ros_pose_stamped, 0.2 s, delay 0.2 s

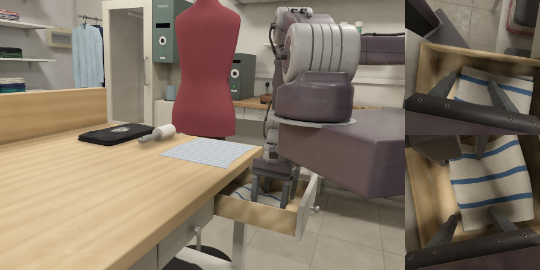R 423 -5 751, -21 21 -95, 71 70 0, 75. L 325 94 751, -14 15 -98, 76 65 -1, 74. Camera -385 535 1154, 93 -31 -22, -31 -95 4
right_pose: {position: {x: 0.4228, y: -0.0052, z: 0.7515}, orientation: {x: -0.381, y: -0.912, z: -0.057, w: 0.141}}
right_gripper: {position: 0.0745}
left_pose: {position: {x: 0.3254, y: 0.0942, z: 0.7513}, orientation: {x: -0.417, y: -0.903, z: -0.037, w: 0.094}}
left_gripper: {position: 0.0738}

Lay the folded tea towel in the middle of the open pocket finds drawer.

right_pose: {position: {x: 0.4233, y: -0.0038, z: 0.7717}, orientation: {x: -0.381, y: -0.912, z: -0.056, w: 0.141}}
right_gripper: {position: 0.0355}
left_pose: {position: {x: 0.3251, y: 0.0951, z: 0.7714}, orientation: {x: -0.417, y: -0.903, z: -0.037, w: 0.095}}
left_gripper: {position: 0.0358}
